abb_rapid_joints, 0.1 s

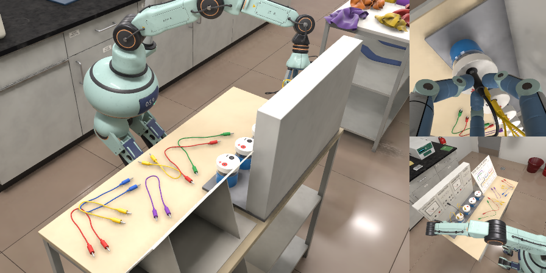R joints -16 48 47 -26 75 87, 654 92 132, 14 -35 -93, 40 -83 38, 14, tips 0 -14 145, 14 7 144, -14 7 144. Torso joints 205. Base. Camera 1003 -1303 984, -37 70 -61, 88 48 2
MoveAbsJ [-16.1,48.1,46.6,-25.9,74.7,87.1], vmax, fine, tool0;
g_MoveTo 14.5;
Set_thumb [0.0,-14.2,144.7];
Set_index [14.0,7.0,144.1];
Set_middle [-14.2,7.1,144.4];
Set_torso [205.0];
Set_base [0.0,0.0,0.0];

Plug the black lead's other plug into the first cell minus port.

MoveAbsJ [-14.7,48.1,45.6,-21.6,75.1,84.4], vmax, fine, tool0;
g_MoveTo 15.5;
Set_thumb [0.0,-15.9,144.7];
Set_index [13.9,7.0,145.1];
Set_middle [-14.1,7.1,145.4];
Set_base [-0.1,0.0,0.0];
